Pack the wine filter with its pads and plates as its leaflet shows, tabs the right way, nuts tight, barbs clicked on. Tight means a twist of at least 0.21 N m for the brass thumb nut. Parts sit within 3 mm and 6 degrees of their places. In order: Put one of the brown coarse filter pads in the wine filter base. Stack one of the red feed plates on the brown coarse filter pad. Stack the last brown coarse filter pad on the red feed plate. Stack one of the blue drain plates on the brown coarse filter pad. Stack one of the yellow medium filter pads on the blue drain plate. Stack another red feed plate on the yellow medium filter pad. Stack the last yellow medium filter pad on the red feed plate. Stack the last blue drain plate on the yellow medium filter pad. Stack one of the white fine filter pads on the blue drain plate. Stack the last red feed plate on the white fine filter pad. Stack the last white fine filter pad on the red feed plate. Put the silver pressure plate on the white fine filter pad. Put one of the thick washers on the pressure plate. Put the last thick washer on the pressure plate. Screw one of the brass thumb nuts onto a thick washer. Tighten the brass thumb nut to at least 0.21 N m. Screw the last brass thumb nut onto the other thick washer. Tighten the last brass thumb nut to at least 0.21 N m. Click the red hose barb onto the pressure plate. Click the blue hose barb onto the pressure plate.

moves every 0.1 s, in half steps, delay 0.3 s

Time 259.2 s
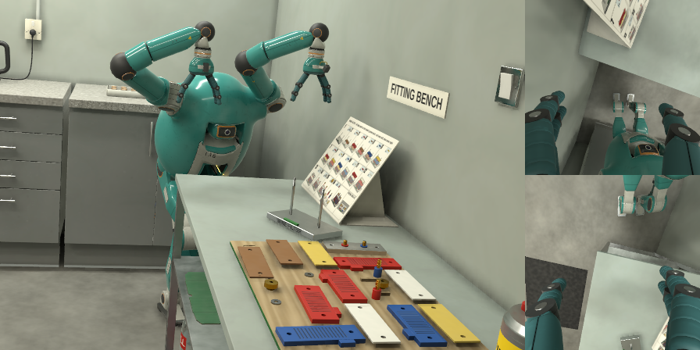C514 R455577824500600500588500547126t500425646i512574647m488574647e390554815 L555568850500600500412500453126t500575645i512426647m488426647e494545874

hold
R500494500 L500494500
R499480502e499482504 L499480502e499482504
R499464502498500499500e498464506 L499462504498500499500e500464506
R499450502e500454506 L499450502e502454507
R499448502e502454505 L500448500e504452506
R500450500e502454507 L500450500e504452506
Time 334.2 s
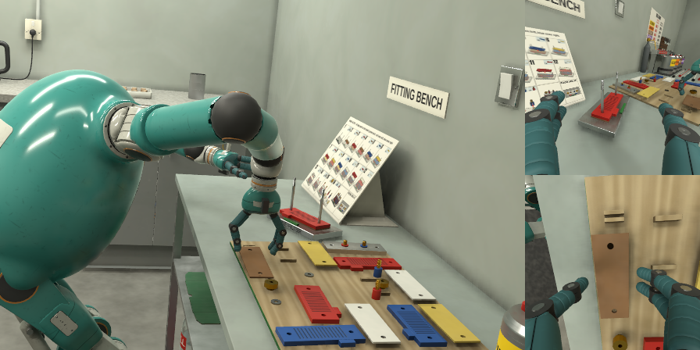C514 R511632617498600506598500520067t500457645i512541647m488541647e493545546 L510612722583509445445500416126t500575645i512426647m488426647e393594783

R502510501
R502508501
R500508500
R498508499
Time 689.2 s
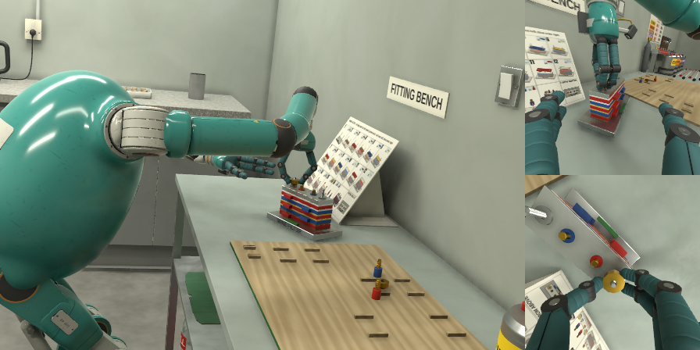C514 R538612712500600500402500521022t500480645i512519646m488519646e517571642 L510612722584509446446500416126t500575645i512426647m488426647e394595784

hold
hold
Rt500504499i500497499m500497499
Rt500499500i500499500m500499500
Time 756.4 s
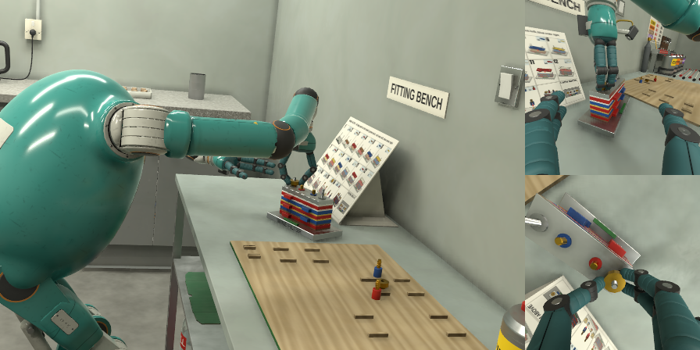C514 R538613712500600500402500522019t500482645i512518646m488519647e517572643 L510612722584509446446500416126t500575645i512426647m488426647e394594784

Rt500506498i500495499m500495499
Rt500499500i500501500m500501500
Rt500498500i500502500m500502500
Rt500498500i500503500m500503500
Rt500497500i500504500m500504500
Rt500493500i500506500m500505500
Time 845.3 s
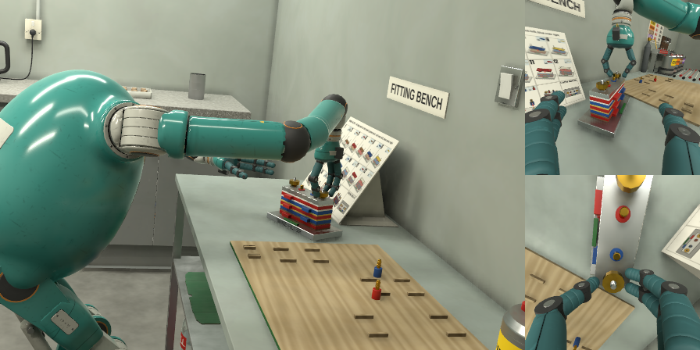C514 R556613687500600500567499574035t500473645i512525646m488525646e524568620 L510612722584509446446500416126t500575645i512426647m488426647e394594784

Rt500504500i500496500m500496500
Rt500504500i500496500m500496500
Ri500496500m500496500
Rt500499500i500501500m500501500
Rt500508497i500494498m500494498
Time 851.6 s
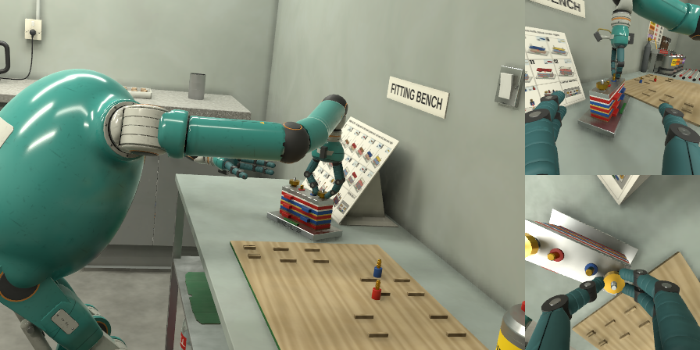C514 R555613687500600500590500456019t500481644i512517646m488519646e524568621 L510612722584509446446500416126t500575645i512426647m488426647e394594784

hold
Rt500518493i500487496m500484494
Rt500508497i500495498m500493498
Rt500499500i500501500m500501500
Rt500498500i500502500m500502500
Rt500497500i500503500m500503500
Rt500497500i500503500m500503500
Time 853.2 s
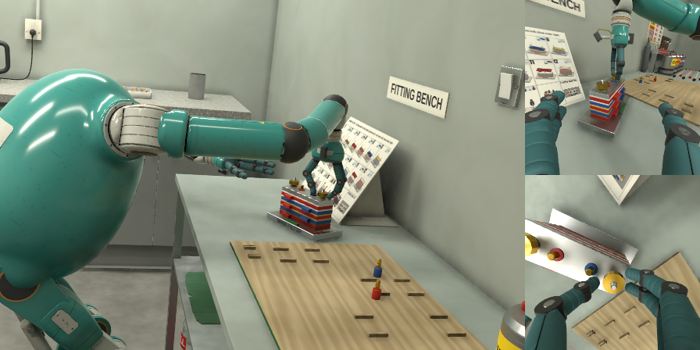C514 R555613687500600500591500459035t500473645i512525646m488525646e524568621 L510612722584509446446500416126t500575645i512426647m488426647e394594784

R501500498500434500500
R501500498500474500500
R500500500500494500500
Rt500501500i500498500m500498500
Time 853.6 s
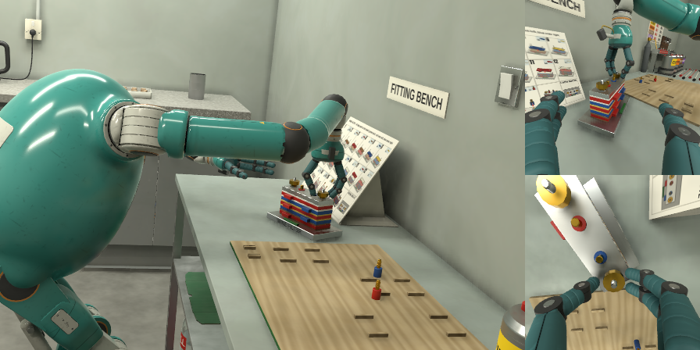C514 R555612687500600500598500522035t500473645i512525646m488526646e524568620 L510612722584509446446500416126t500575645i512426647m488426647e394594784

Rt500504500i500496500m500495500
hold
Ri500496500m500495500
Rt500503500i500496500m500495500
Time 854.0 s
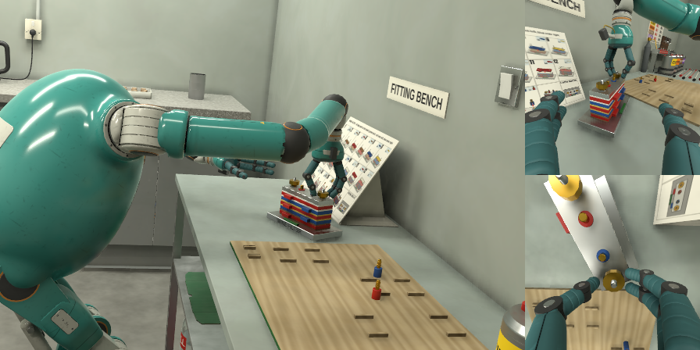C514 R555612687500600500596500527034t500474645i512525646m488525646e524568620 L510612722584509446446500416126t500575645i512426647m488426647e394594784

Rt500503500i500496500m500495500
Rt500503501i500501500m500495500
Rt500501500i500499500m500498499
Rt500510497i500492498m500492497
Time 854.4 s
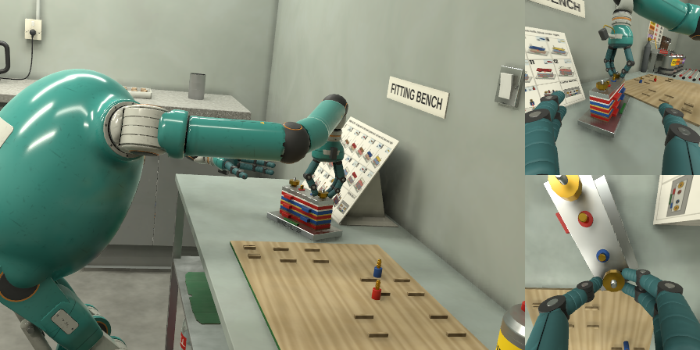C514 R555612687500600500596500527024t500478645i512520646m488519647e524568620 L510612722584509446446500416126t500575645i512426647m488426647e394594784

Rt500516493i500486496m500487495
Rm500487495
Rt500516494i500487496m500486495
Rt500516494m500485495
Ri500486496
Rt500517493i500486495
hold
Rt500518492m500485494
Ri500485495m500484494
Rt500519492
Ri500484494
R498502499t500520491m500483493
hold
Rt500521490i500483493m500482492
Rt500522490i500482493m500481493
hold
R500502500500504500500
R500502500500512500500
R500502500500518500500
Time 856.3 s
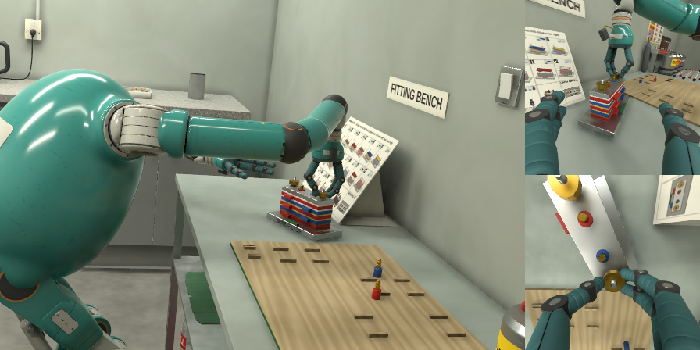C514 R555613687500600500596500527019t500481644i512518646m488517646e524569620 L510612722584509446446500416126t500575645i512426647m488426647e394594784

R500502500500520500500
R500502500500522500500e501494503
R500502500499522502500
R500502500499520502500
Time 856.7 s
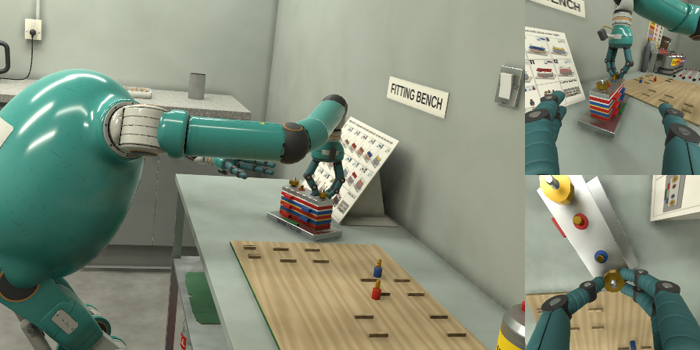C514 R555613687500600500598499518019t500481644i512518646m488517646e524569620 L510612722584509446446500416126t500575645i512426647m488426647e394594784

R500502500500516500500
R500502500500512500500
R500502500500508500500
R498502499500508500500
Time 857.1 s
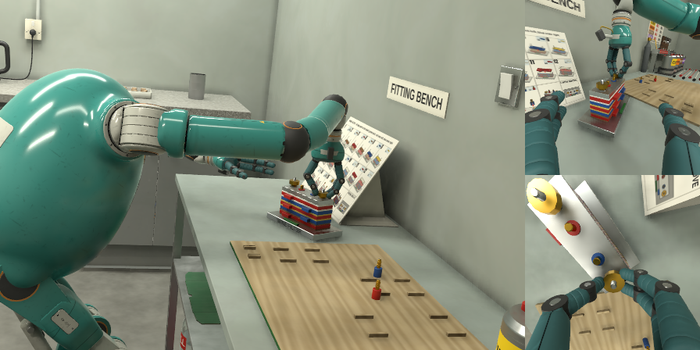C514 R555613687500600500600500504019t500481644i512517646m488518647e524568621 L510612722584509446446500416126t500575645i512426647m488426647e393594784

R499502497500508500500
R501502498499510502500i500484494m500479491
R501502498499510502500
R498502499500508500500
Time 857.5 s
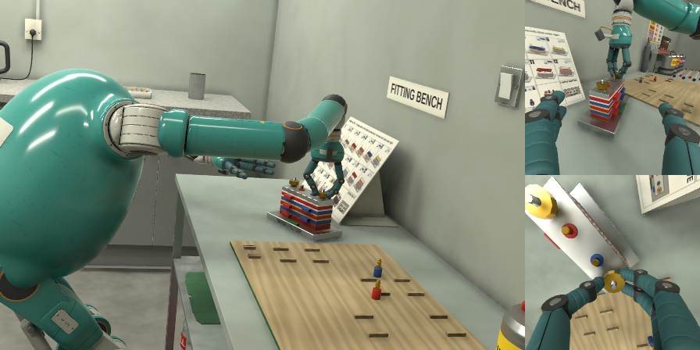C514 R555613687501600500600499498019t500481644i512517646m488518647e524568620 L510612722584509446446500416126t500575645i512426647m488426647e394594784

R499502497500508500500
R499502497500510500500
R499502497500510500500
R499502497499512502500
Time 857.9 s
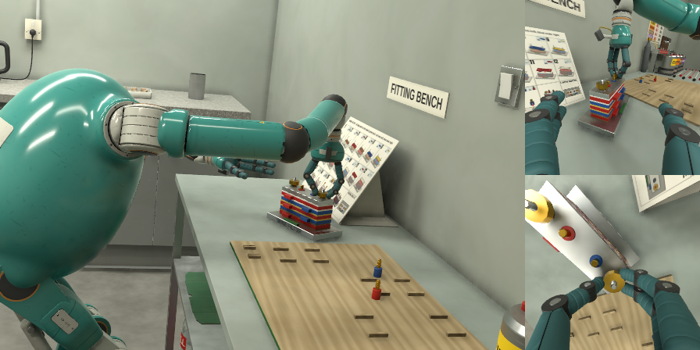C514 R555613687501600500600499493019t500481644i512517646m488518647e524568621 L510612722584509446446500416126t500575645i512426647m488426647e393594784

R498502499499516502500
R498500499500520500500
R499502497500524500500
R499502497500520500500
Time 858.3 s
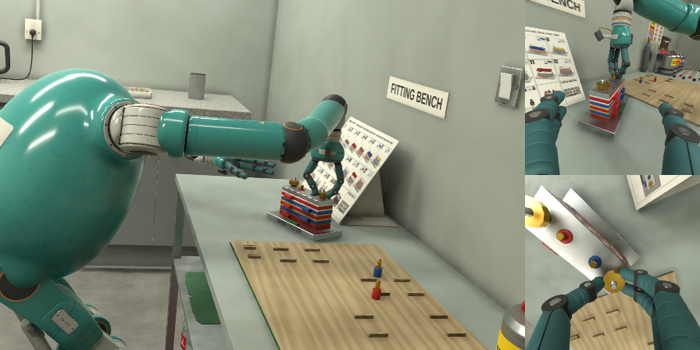C514 R555613687500600500599500486019t500481644i512517646m488518647e524568621 L510612722584509446446500416126t500575645i512426647m488426647e393594784

R499502497499512502500
hold
hold
R500500500500500500500
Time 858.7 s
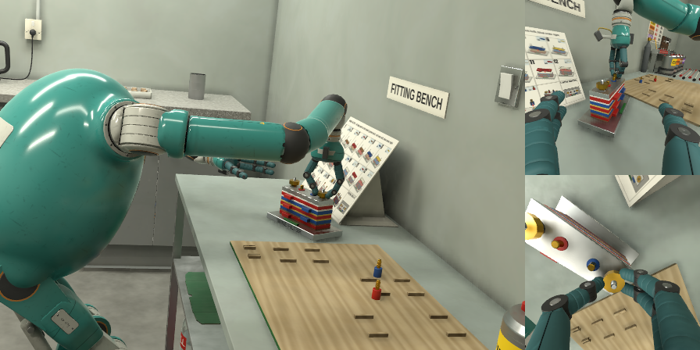C514 R555613687501600500596499473019t500481644i512517646m488518647e524569621 L510612722584509446446500416126t500575645i512426647m488426647e394594784

hold
hold
hold
R500500500500500500500
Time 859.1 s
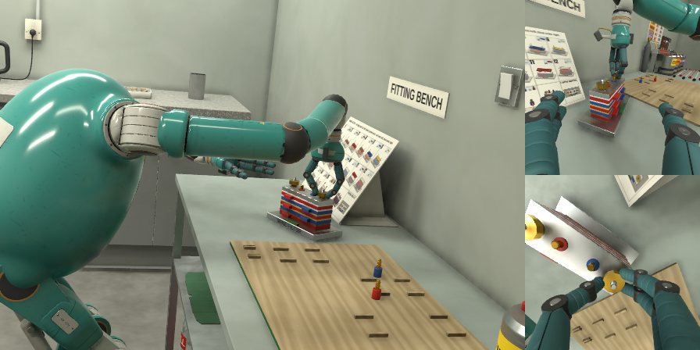C514 R555613687500600500596500473019t500481644i512517646m488518647e524569621 L510612722584509446446500416126t500575645i512426647m488426647e394594784

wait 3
Rt500518493i500487496m500483494
Rt500507498i500495499m500493498
Rt500499500i500501500m500501500
Rt500498500i500502500m500502500
Rt500497500i500503500m500503500
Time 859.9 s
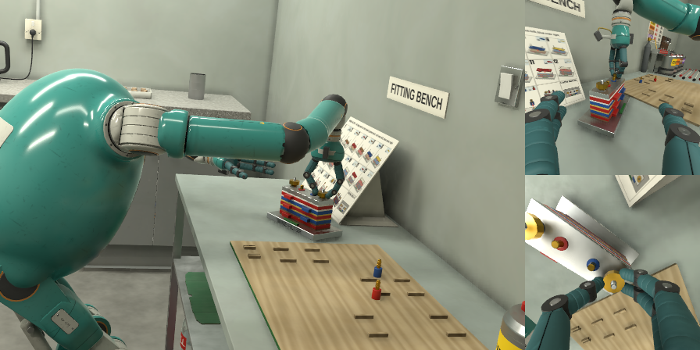C514 R555613687500600500597500474020t500481645i512518646m488518647e524569621 L510612722584509446446500416126t500575645i512426647m488426647e394594784

Rt500497500i500504500m500503500
Rt500494500i500506500m500506500
Rt500496500
hold
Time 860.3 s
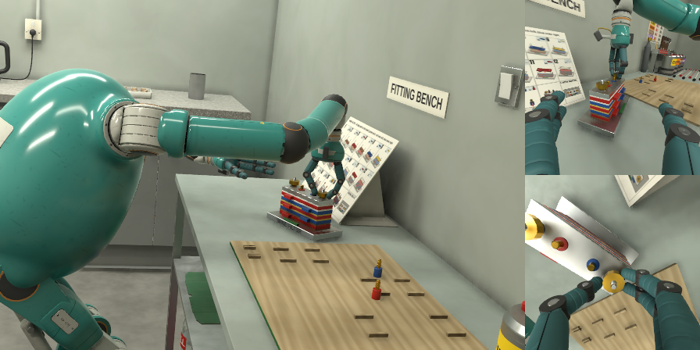C514 R555613687500600500596500474026t500478645i512521646m488521647e524569621 L510612722584509446446500416126t500575645i512426647m488426647e394594784

hold
Rt500499500i500501500
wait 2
R500494500500502500500
R498484499500504500500
R498470499
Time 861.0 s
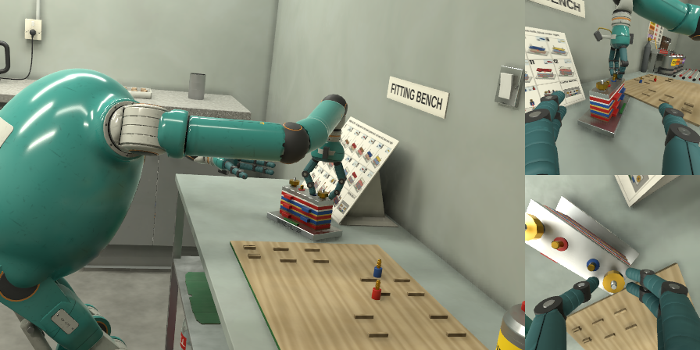C514 R555613687500600500596500473037t500473645i512526646m488527647e524569621 L510612722584509446446500416126t500575645i512426647m488426647e394594784

R501462498
R502460494
R502464488
R505476476500498500500e502478477
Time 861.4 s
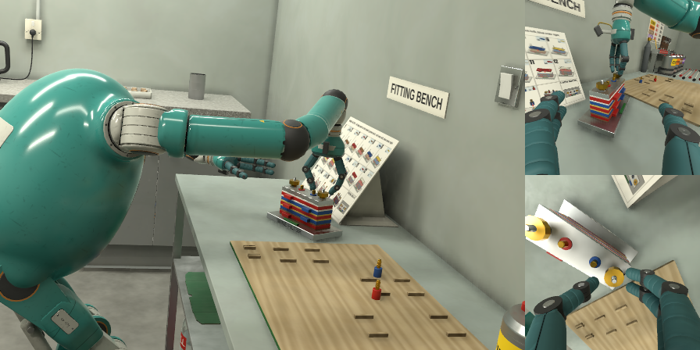C514 R555608687500600500596500472037t500472645i512526646m488527647e524567621 L510612722584509446446500416126t500575645i512426647m488426647e394594784

R506492462500496500500m500499499
R510500446500496500500t500503500i500497500m500496499e505490448
R513504434499496502500t500501500i500499500m500499500
R515506422499494502500t500502500i500498500m500498500
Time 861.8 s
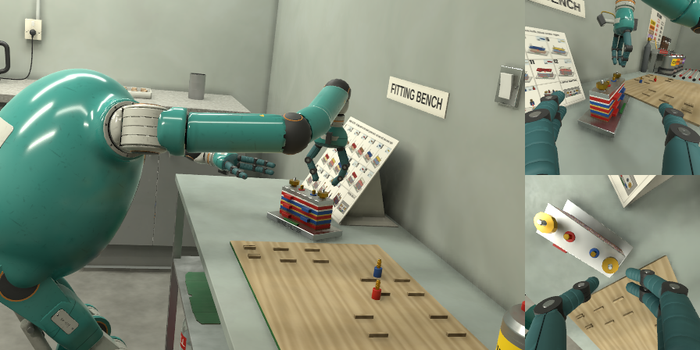C514 R556602683500600500596500473037t500472645i512526646m488527647e524563619 L510612722584509446446500416126t500575645i512426647m488426647e394594784

R516510414500494500500t500500501i500501500m500501500
R518512408500494500500
R519516407t500499500i500501500
R519518407
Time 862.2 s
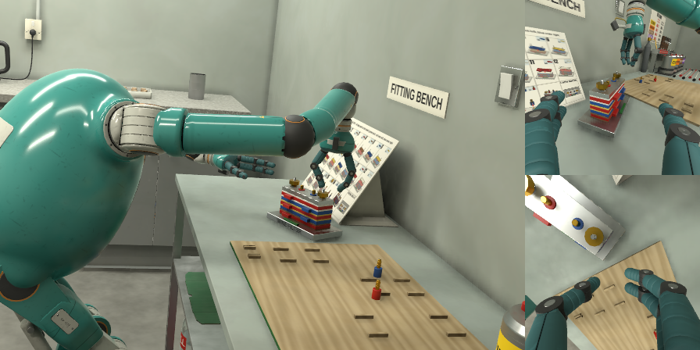C514 R559603668500600500597500476033t500474645i512525646m488525646e525562606 L510612722584509446446500416126t500575645i512426647m488426647e394594784

R518520408e481492426
R518522408
R519522407
R518520408
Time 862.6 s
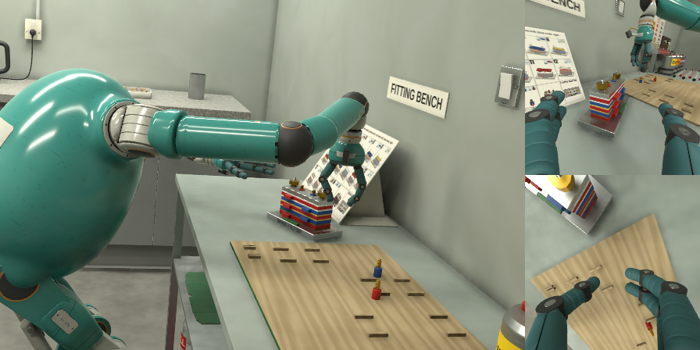C514 R563606648500600500598500478035t500473645i512526646m488525646e522563589 L510612722584509446446500416126t500575645i512426647m488426647e394594784

R518522410
R518522408
R517522406
R517522406
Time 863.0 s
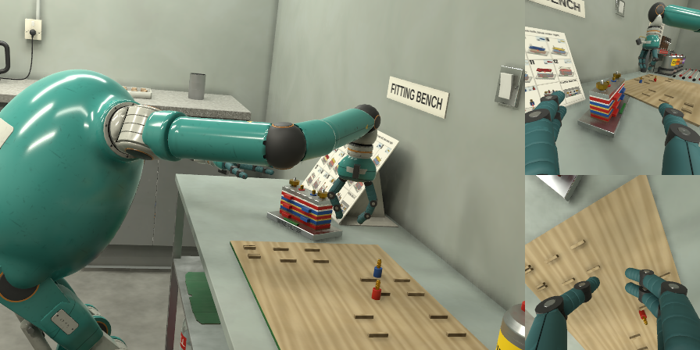C514 R567611628500600500598500478035t500473645i512526646m488525646e517562575 L510612722584509446446500416126t500575645i512426647m488426647e394594784

R518522408
R518520410
R518522415
R515526422t500504499i500497499m500497499
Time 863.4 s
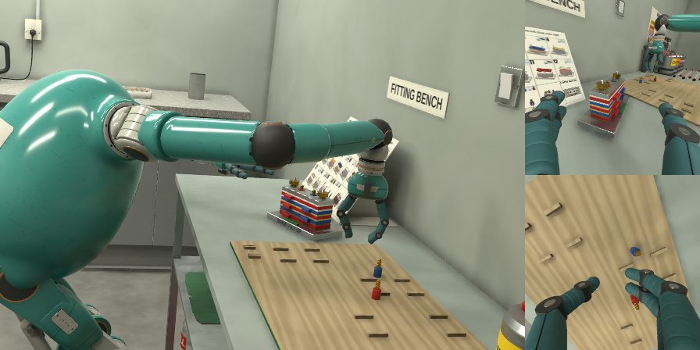C514 R571616608500600500598500478035t500473645i512526646m488525646e511560564 L510612722584509446446500416126t500575645i512426647m488426647e394594784

R513530434t500502500i500498500m500499500
R510528446t500502500i500498500m500498500
R508522458t500499501i500501501m500501501
R506514472i500500501m500500501
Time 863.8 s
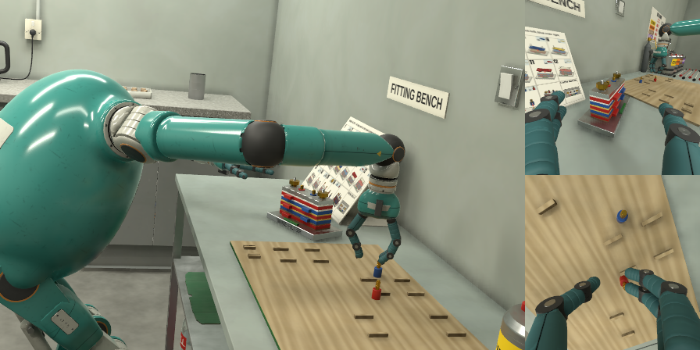C514 R574621590500600500598500478032t500475645i512524646m488524646e507558559 L510612722584509446446500416126t500575645i512426647m488426647e394594784

R505508482
R501504492
hold
R500500500
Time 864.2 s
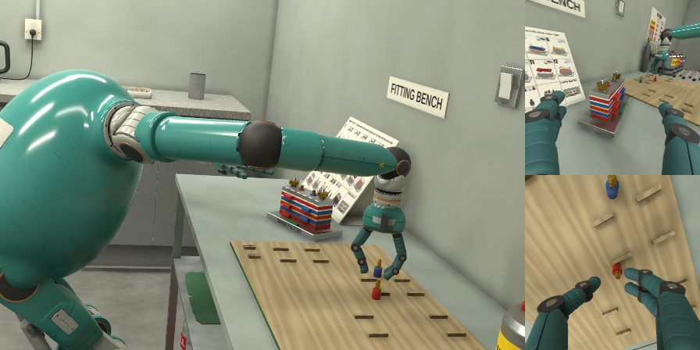C514 R576625582500600500598500478033t500475646i512524647m488525647e506559557 L510612722584509446446500416126t500575645i512426647m488426647e394594784

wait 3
R502504501500498500500
R502508501
R502510501
R503510499
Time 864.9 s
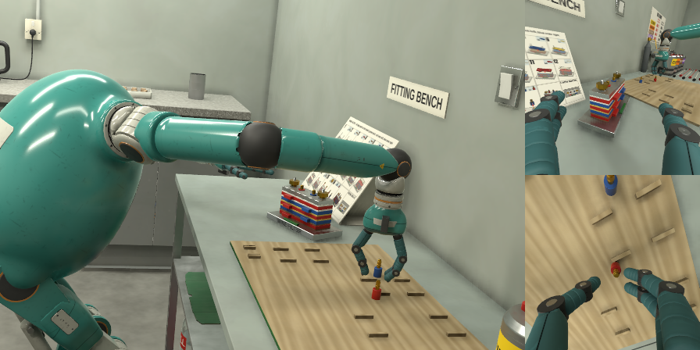C514 R576626581500600500598500478032t500474646i512524647m488524647e506559557 L510612722584509446446500416126t500575645i512426647m488426647e394594784

R504512500e504498506
R504512500
R504510501
R499512502
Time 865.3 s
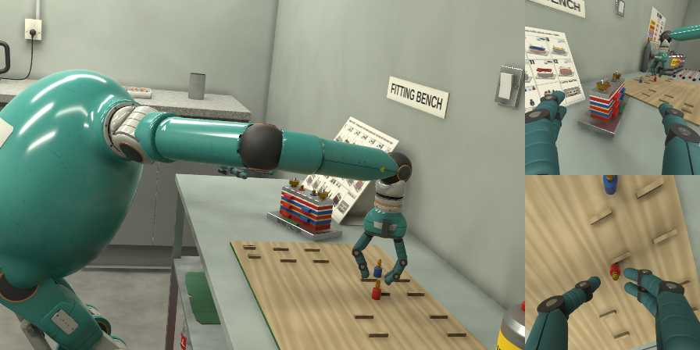C514 R577628582500600500598500479032t500474646i512524647m488524647e507560557 L510612722584509446446500416126t500575645i512426647m488426647e394594784

R500510500
R500512500t500501499i500498499m500499499
R500512500t500505499i500496499m500496499
R501512498t500504500i500497500m500497500
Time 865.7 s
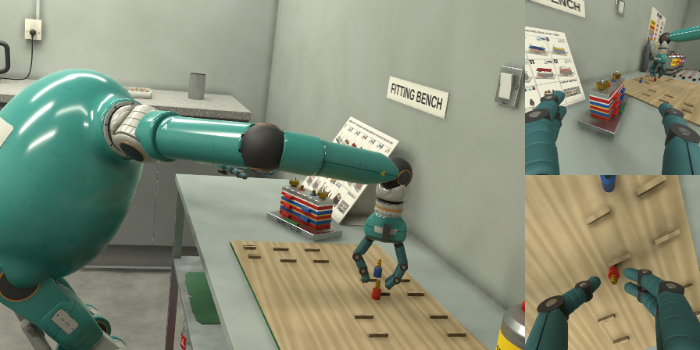C514 R577630582500600500598500479032t500474646i512524647m488524647e507560558 L510612722584509446446500416126t500575645i512426647m488426647e394594784

R501510498t500503499i500498499m500497499
R498510499t500501500i500499500m500499500
R498510499
R501510498
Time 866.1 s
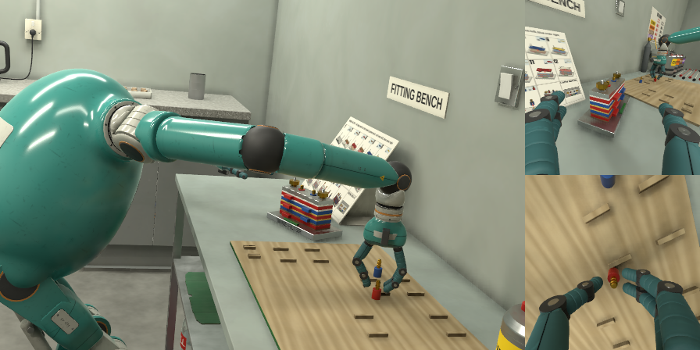C514 R577633581500600500598500479026t500478645i512521647m488521647e507561558 L510612722584509446446500416126t500575645i512426647m488426647e394594784

R502510501
R500510500
R500508500
hold
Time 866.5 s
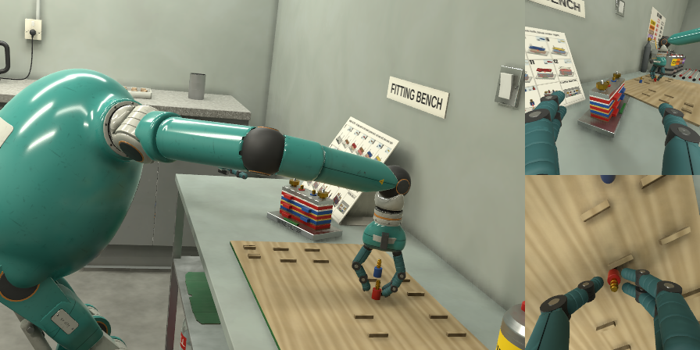C514 R577635581500600500598500479024t500479645i512520646m488521646e508562558 L510612722584509446446500416126t500575645i512426647m488426647e394594784

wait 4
R501500503t500503500i500496500m500496500
Rt500504500
Rt500504500i500495500m500496500
Rt500504500i500495500m500496500
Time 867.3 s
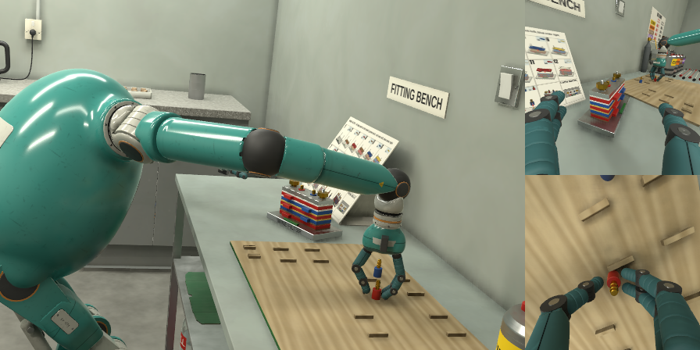C514 R577636581500600500598500479024t500479645i512520646m488521646e508563559 L510612722584509446446500416126t500575645i512426647m488426647e394594784

Rt500504500i500495500m500496500
Rt500504500i500495500m500496500
Rt500499500i500498500m500495500
Rt500502499i500498499m500499499
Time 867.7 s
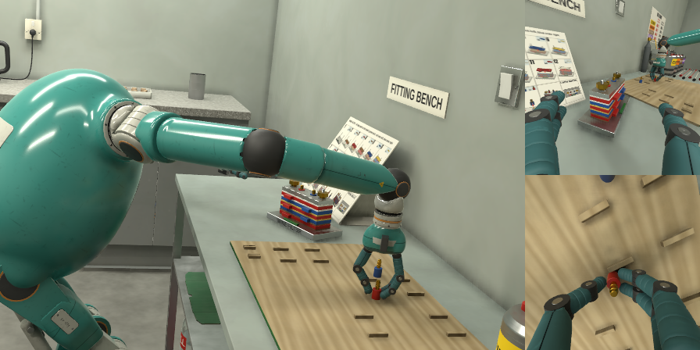C514 R577636582500600500598500479015t500483645i512515646m488516646e508563559 L510612722584509446446500416126t500575645i512426647m488426647e394594784

Rt500506498i500496498m500497498
Rt500510496i500494497m500495497
Rt500507497i500495498m500496498
Rm500495499
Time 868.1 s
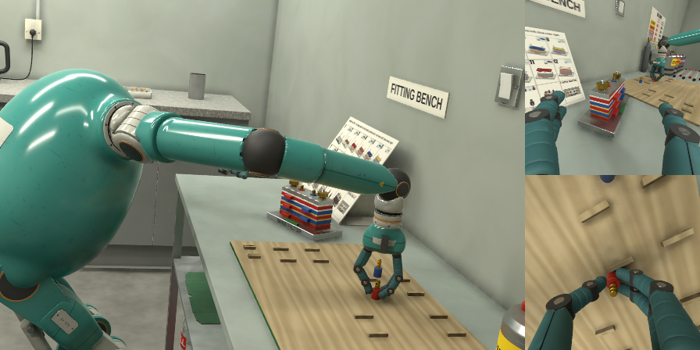C514 R577636582500600500598500479012t500484645i512513647m488513647e508563559 L510612722584509446446500416126t500575645i512426647m488426647e394594784

Rt500506498
hold
hold
hold
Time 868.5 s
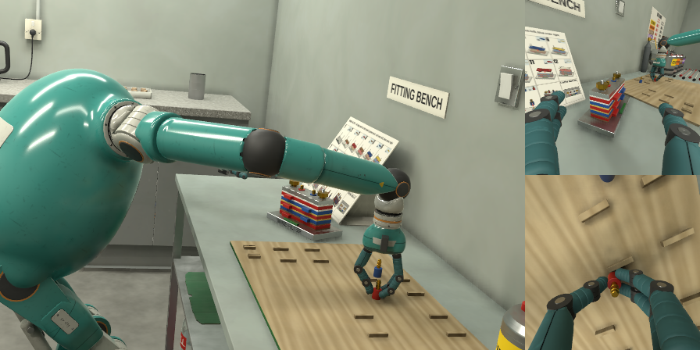C514 R577636582500600500598500479009t500486645i512512646m488514646e508563559 L510612722584509446446500416126t500575645i512426647m488426647e394594784

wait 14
R500496500
R499490502
R499482502
R500478500
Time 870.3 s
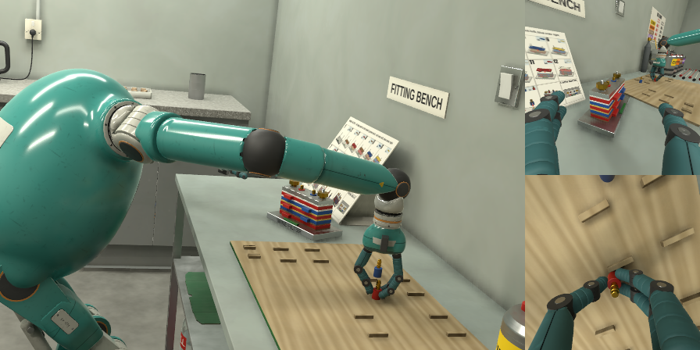C514 R577636582500600500598500479009t500486645i512512646m488514646e508563559 L510612722584509446446500416126t500575645i512426647m488426647e394594784

R500474500m500494498
R498470499
R499468504
R498470512500498500500
